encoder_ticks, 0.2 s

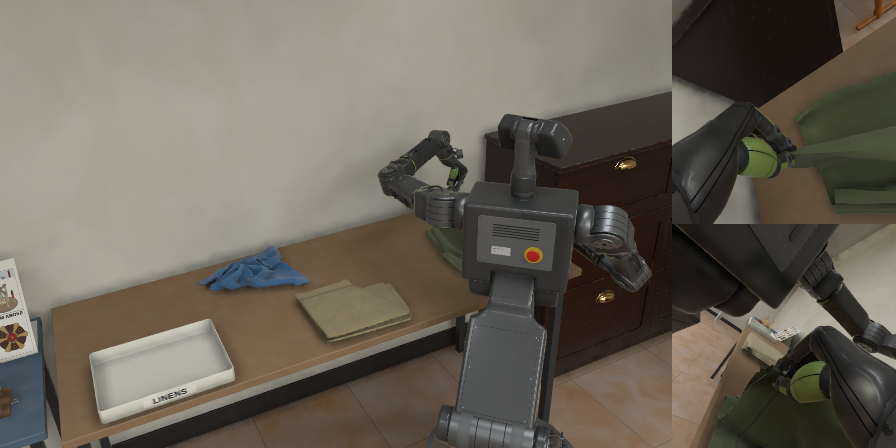R joints 36 20 -55 103 -61 78 109, 228 69 120, -49 50 -71, -50 51 70, 0, tips 15 39 125, 22 54 127, 1 51 127, -13 47 122, -28 49 109. L joints 82 48 -70 71 88 -77 -17, 585 306 168, -16 12 -98, -77 61 20, 0, tips 14 -38 125, 22 -50 126, 5 -51 126, -13 -47 122, -28 -49 109. Torso joints 376. Base. Camera -1586 -162 1166, 81 36 -45, 38 -92 -6
2461,2273,1422,3223,1359,2935,3288,0,15,39,125,22,54,127,1,51,127,-13,47,122,-28,49,109,2980,2592,1249,2854,3045,1175,1851,0,14,-38,125,22,-50,126,5,-51,126,-13,-47,122,-28,-49,109,376,0,0,2048

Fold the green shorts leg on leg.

2471,2268,1418,3250,1352,2917,3320,0,20,74,107,19,32,117,5,40,120,-12,47,122,-28,49,109,2988,2627,1265,2888,3057,1161,1852,0,19,-75,108,19,-31,117,5,-41,121,-13,-48,122,-28,-50,109,376,0,0,2048
